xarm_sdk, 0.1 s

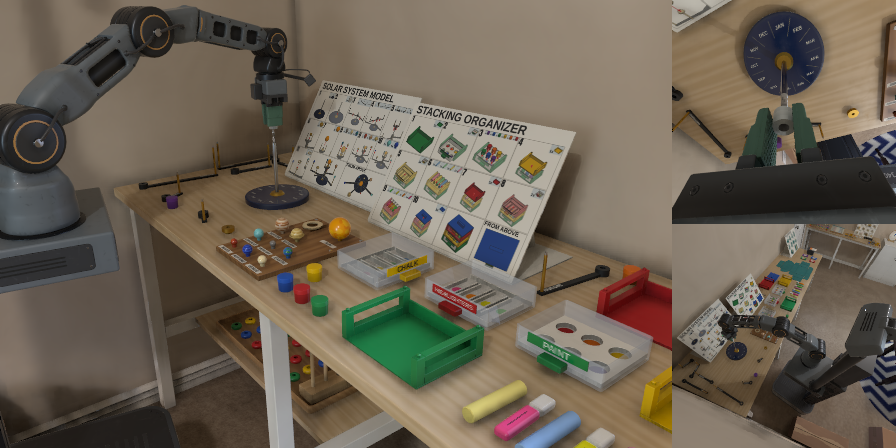R 611 246 972, 0 0 -100, 0 -100 0, 20. Base. Camera 134 -1199 1285, 38 85 -37, 91 -42 -2
arm.set_servo_cartesian([611.4, 246.4, 972.3, 179.9, 0.1, 0.0])
arm.set_gripper_position(183)
base.move(0.0, 0.0, 0.0)

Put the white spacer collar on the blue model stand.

arm.set_servo_cartesian([611.3, 246.5, 960.3, 180.0, 0.0, 0.0])
arm.set_gripper_position(140)
